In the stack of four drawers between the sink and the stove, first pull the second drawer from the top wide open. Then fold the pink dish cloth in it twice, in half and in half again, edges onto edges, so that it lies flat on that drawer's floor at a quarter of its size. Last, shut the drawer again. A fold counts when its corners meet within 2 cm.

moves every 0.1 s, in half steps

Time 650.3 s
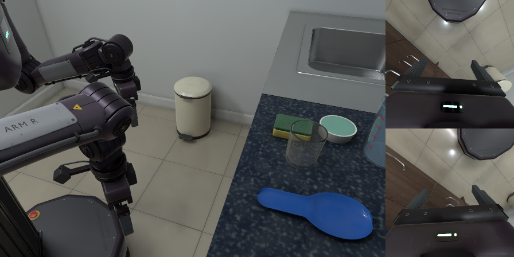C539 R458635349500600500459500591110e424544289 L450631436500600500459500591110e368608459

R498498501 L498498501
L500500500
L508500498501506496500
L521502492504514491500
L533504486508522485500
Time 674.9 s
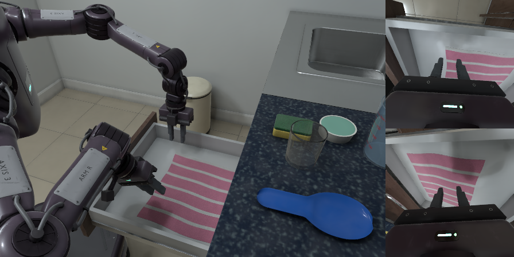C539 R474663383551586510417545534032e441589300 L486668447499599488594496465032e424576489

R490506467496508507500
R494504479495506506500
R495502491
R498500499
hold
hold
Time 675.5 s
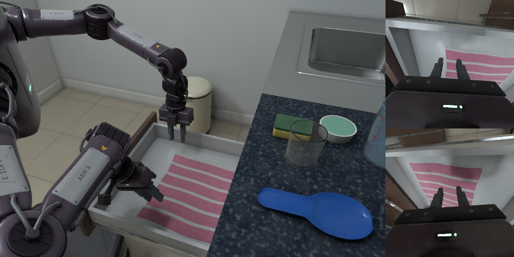C539 R473664379548588507417543536032e441588299 L486668447499599488594496465032e424575489

R496498501501500502500
R492500502499500504500
R488502503498500509500 L496500501
R485502504498502513500e520518519 L496502501
R476502505497502520500e524516526 L496504501
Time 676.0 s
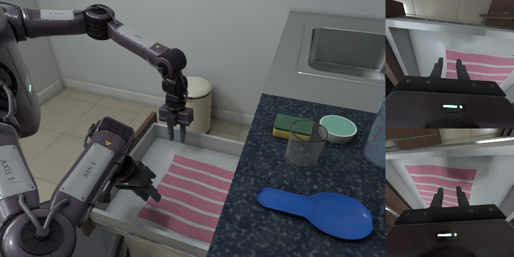C539 R470665380540591506414535536032e443590301 L485669447499599488594496465032e424576489

R473504506495500524500e531510526 L496506501
R469506507494500529500e540492530 L494506502
R467506508494502531500e545474526 L494506502500502500500
R468504505494502529500e541470526 L494506502
R471504507496502528500e532476524 L494504502
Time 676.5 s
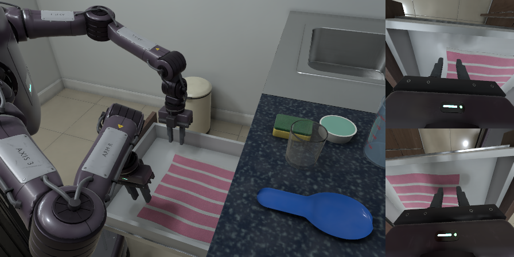C539 R462666381514599501408513536032e453587309 L485671447499599488593497464032e424577489

R474510505496500522500e522486519 L494510502
R480520504496500516500e516494512 L496518501498500501500
R488532503498500509500e511498509 L498524501
R496538501e507502508 L498528501
R500540500e504504507 L498530501
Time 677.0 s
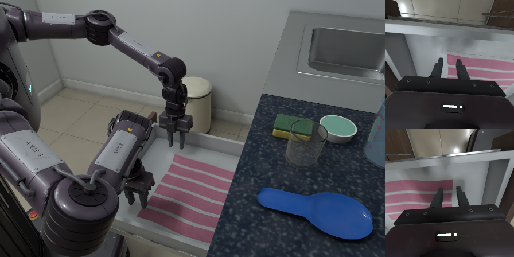C539 R459675382503600499407504536032e457585313 L484677447498599487593497464032e424580488

R498540501 L498530501
R498540501 L496530501
R498538501 L496528501
R498528501 L498522501
R496520501 L498514501
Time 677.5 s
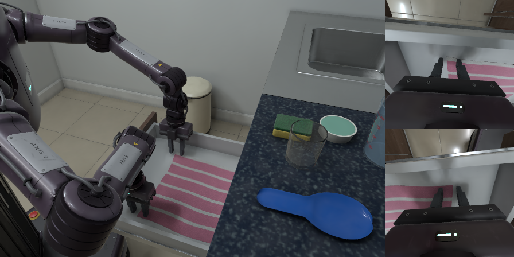C539 R459685382503600499407504536032e457588314 L484685447499599487593497464032e424584485

R499510502 L498506499
hold
hold
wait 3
R498500501 L496500501
L496502501
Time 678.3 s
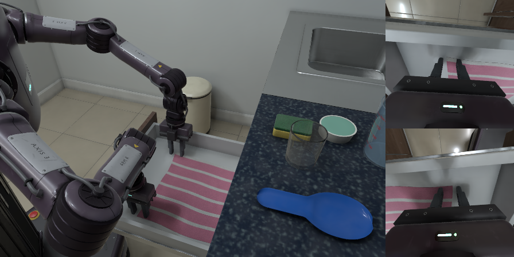C539 R459686382504600499407504536032e457589314 L484686447499599487593497464032e424585485

R498500501 L498502501
R500500500500500500493 L498502501500500500493
hold
hold
R498500501
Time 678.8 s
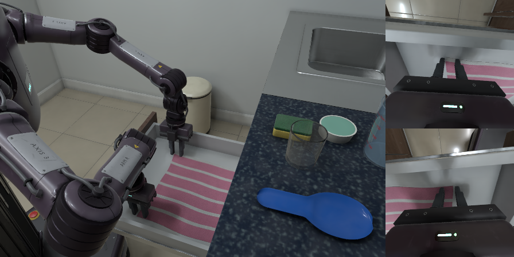C539 R459686382503600499407504536025e457589314 L484686447499599487593497464025e424585484

hold
hold
R498500501
hold
R498502501 L496504501
hold
hold
hold
R498502501
hold
hold
hold
R498504501
hold
R498502501
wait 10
R498504501
hold
R498502501
hold
hold
hold
hold
hold
hold
R498504501
hold
R498502501
hold
hold
hold
hold
R498504501
hold
R498502501
hold
hold
R498502501500500500492 L496504501500500500493
hold
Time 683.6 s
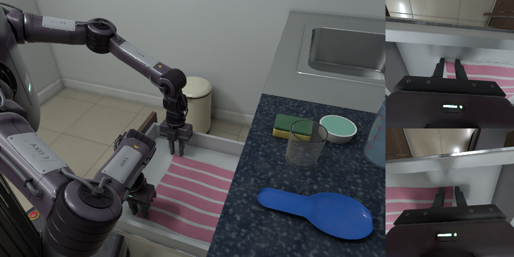C539 R459686382504600499407504536025e457589314 L484686447499599487593496464025e424585484

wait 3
R498504501
hold
hold
R498502501
hold
L496506501
hold
R498504501 L496504501
hold
hold
R498502501
L496506501
hold
L496504501
R498504501
hold
R498502501
hold
L496506501
hold
R498504501 L496504501
hold
hold
R498502501
L496506501
hold
L496504501
R498504501
hold
hold
R498502501
L496506501
hold
L496504501
R498504501
hold
hold
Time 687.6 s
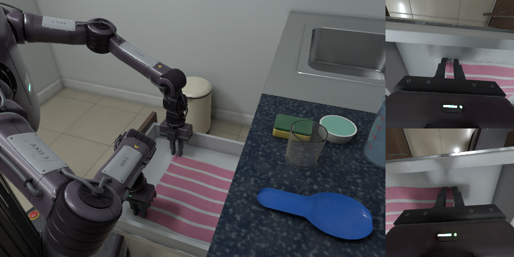C539 R459686382504600499407504536017e457589314 L485686447499599487593496464018e424585484

R498502501 L496506501
hold
L496504501
hold
R498504501
hold
R498502501
L496506501
R498502501500500500493 L496506501500500500493
L496504501
R498504501
R498504501501500502504
R498502501501500502505
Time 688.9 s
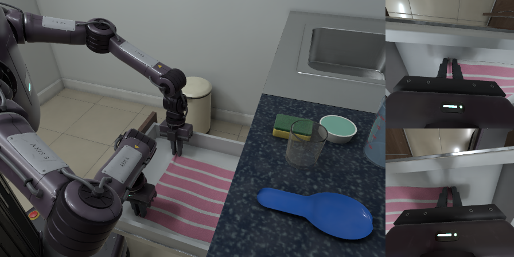C539 R459686382504600499407504536011e457589314 L485686447499599487593496464011e424585485

L494506502501500502497
hold
R496504499 L494506502501500502504
R496504499500500500496 L494504502500500500497
hold
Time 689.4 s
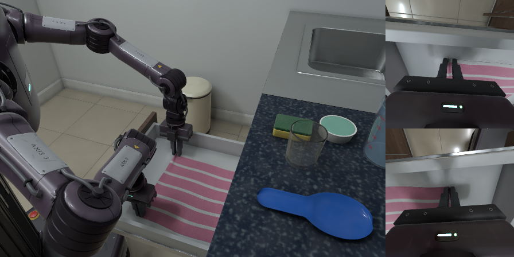C539 R459686382504600499407504536004e457589314 L484686447499599487593496464011e424585485

L496506501500500500496
hold
R496502501 L496504501501500502496
L496506501501500502497
R498504501500500500495
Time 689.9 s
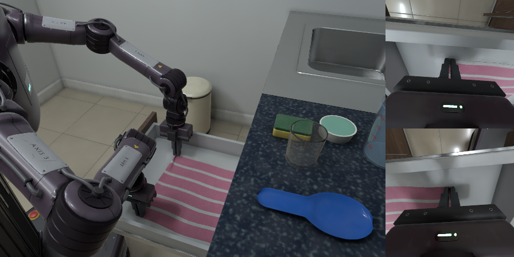C539 R459686382504600499407504536004e457589314 L485686447499599487593497464004e424585484

L496504501
hold
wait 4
L496506501
hold
hold
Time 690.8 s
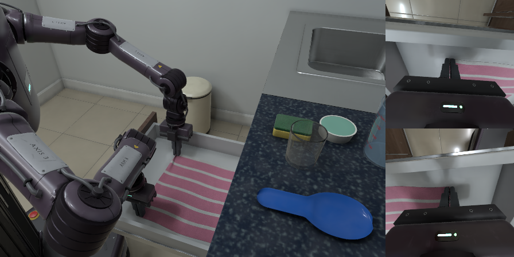C539 R459686382504600499407504536002e457589314 L485686447499599487593496464002e424585484

R494492500501500504500 L492496502
R490480501500500508500 L488484503502502499500
R488464501499500511500 L487466506
R483452505500500513500 L483450507504500499500
R481442508501500516500 L479440508506498498500
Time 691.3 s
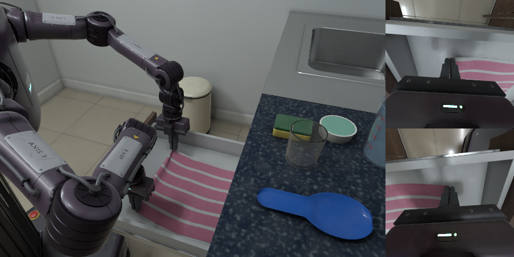C539 R456678383495600499407495536002e457587314 L481678448500599490593497464002e423581490

R479434508502498520500e513466502 L478434509
R478432509502498522500e516454506 L476432509504500499500e492458529
R476430509500498523500e515456508 L474430510506500498500e495440524
R474430510501498525500e515458508 L471430508506500498500e497430518
R472432512502498527500e513458509 L469432509506500500500e492434515
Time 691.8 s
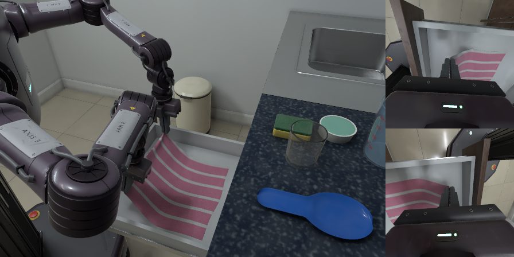C539 R450659385473596501410475534002e460576314 L475659451502600495593496464002e420567499

R476442511502498522500e511464509 L474442510506500500500e492448509
R481452508501498518500e505472509 L479454508e491452505
R487468504500500515500e506478507 L485468506502500499500
R491480505500500508500e504484507 L490480503502500499500
R495490504 L494492502
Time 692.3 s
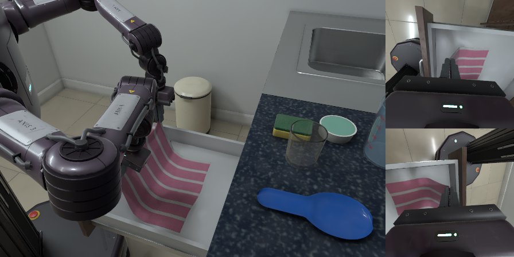C539 R446649387461592502413462533002e462568316 L471649452502600498593497465002e418556501

hold
hold
hold
L498498501
hold
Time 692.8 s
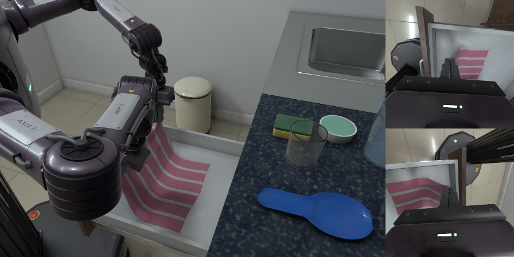C539 R446649387461592502413462533002e462568316 L471649452502600498593497464002e418556501

hold
R503502497 L503502497499500498500
R511506495501500498500 L511506495498500494500
R524512489504502493500e493488492 L522512489497500488500
R535518484505502488500e490480486 L533516486492500481500e499516504
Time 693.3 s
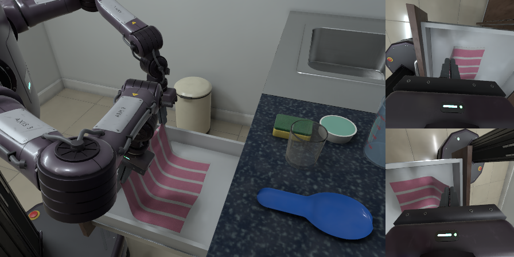C539 R451651385464593504412465533002e461567314 L475651450508600496593491464002e418556500

R548526478504502484500e487484485 L544526479491500476500
R557530475505502482500 L553532476490500474500
R561536474507502481500 L559532474490500472500
R559544472506502484500 L557540473490500474500
R557546475504502486500 L555544474493500475500
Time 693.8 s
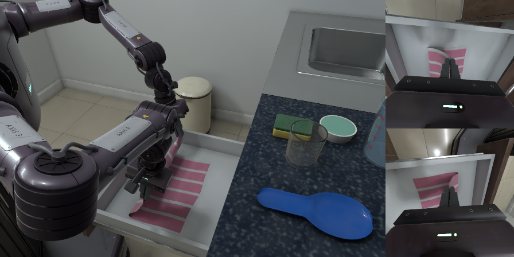C539 R467662378479597509409477533002e456567308 L490661443531594487588467466002e419565500

R553548476504502486500 L551544477494500479500
R550550477505500488500 L546546480492498481500
R546552478503500489500 L544546479492498481500
R544550481503502489500 L542546479495500483500
R541546482504502491500 L539544482496500487500
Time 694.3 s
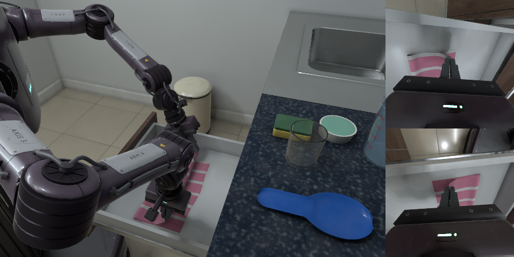C539 R481676372488598513407485534002e455571307 L504675437546587483582451469002e422577495

R531540485 L530540487497500490500
R522534489501500496500 L520534490
R515524496 L512524492
R508516498499500498514 L509516495499500498514
R502508499
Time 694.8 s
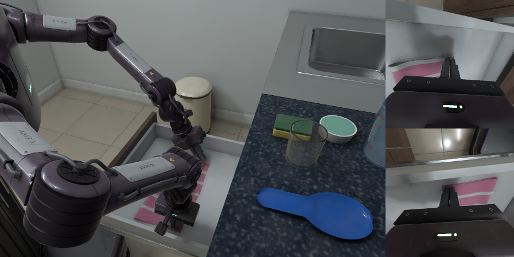C539 R486684369491599514407487533002e457573310 L509682435548586482580448469002e423585488

hold
hold
L498498501
hold
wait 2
R499484498 L490486503e501488504
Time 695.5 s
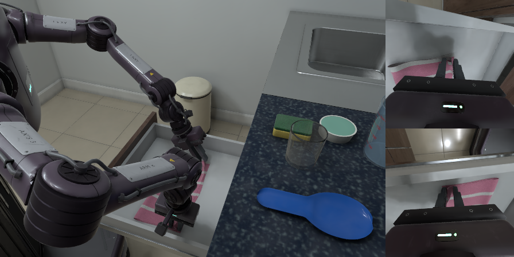C539 R486684369491599514407487533016e457573310 L509682435548586482580448469016e423585488

R501468498 L483472507e500476515
R506446500500496500500 L472452512499496502500
R509432508498490501503 L465442515497490505503
R512450528498478499500 L472456512493480506500
R515478546497468497506 L482480509491472511506
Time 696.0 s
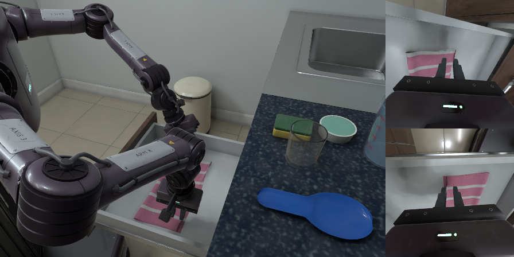C539 R488671372490599512404488525016e457570309 L502671438548586484583450478018e421577496

R518492555495466497500 L488492508489468514500
R517492558495466497504 L490492507489466514503
R514490556496464495500 L489490505489466514500
R516492556496464495503e538488566 L488490503491468511503
R516492556497466497500 L489490505491468511500
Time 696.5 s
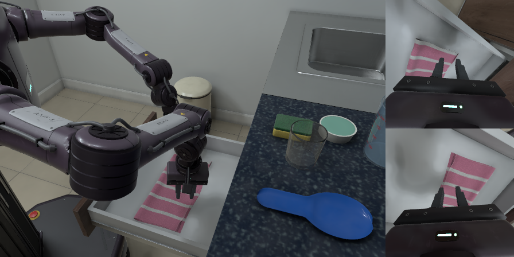C539 R494670387491599505401491492028e468568326 L500669439541591489591460510028e421579496

R518492555495466497500 L488492508489468514500e505500490
R518494553494464495500 L488494508489468514500e504504491
R516496554496464495503 L487494506491468511503e504508491
R516498554497466497500 L483498507491466513500
R518500553497466497500 L483500507491466513500
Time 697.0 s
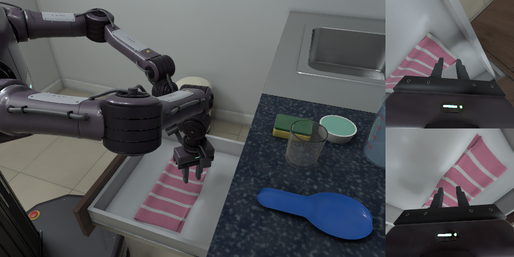C539 R499669402493600498409493459031e474566344 L497668441533594492587474543031e421581495

R518504553496466495500 L481506508491468511500
R518508553496464495500 L481508508489468512500
R518508553496464495500 L480510510489468514500
R518508553497466497500 L481510512491468513500
R518510553497466497500 L480510510491468511500
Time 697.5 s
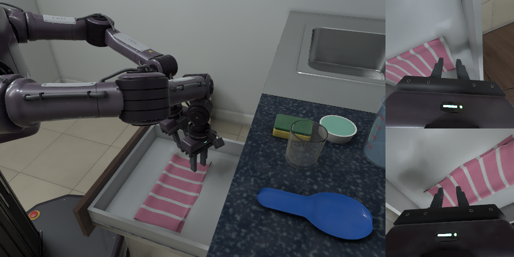C539 R504671417498600493428494431031e476567364 L492670443524597491571489570031e420585495

R519510551494466495500 L478512511489468512500
R517508551494466495500 L478512509489466514500
R518508553496466495500 L479512508491468513500
R516510547497468497500 L481510508491470511500
R514508542497470497500 L483510507492474509500
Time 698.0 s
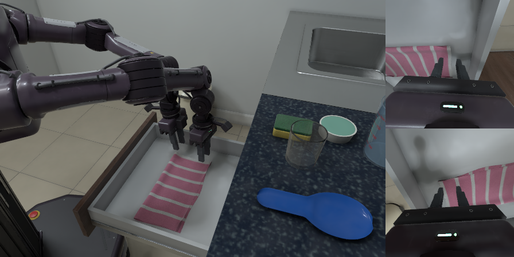C539 R510674431504599489454492412031e472570383 L487674446516598488546503589031e418590496

R510504533499478496500 L487506506494482508500
R506502519499488498500 L492502502497488505500
L496500499
hold
R498498499501500498500 L498498501500500500500
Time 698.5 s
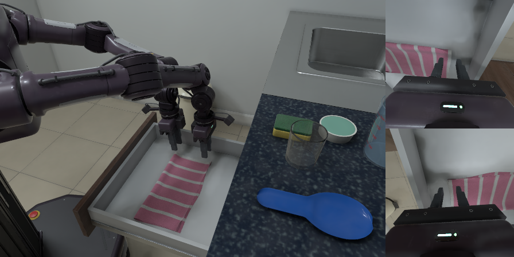C539 R512675436506599489464492407031e469571389 L485675446513598487537507593031e417591497

hold
R498498499500500500500
hold
hold
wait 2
R497498497
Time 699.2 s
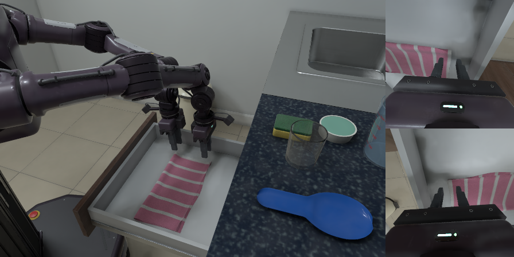C539 R512675436507599489464492407031e469571389 L485675446513598487537507593031e417591497

R496498495
hold
hold
hold
R498504499 L498504499
R499510496 L498510499
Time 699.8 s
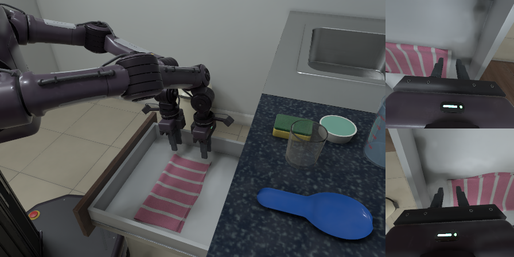C539 R512676436507599489464492407031e470572389 L485676446513598487537507593031e417591497

R499518496 L497520497
R499526496 L496528495
R497530497e492538509 L496530495e502510487
R499528496 L497530497498498501500e503508489
R498520494 L499522496
